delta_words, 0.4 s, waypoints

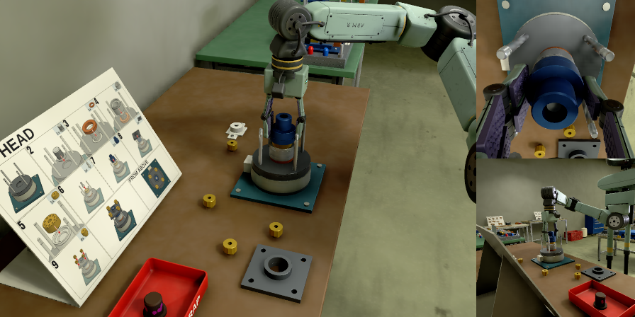R 97 497 876, 0 100 0, 95 0 -31, 54. Base. Camera 643, 0 55 84, 100 1 0

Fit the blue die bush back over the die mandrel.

R right 1 down 10 close 11 B500500500
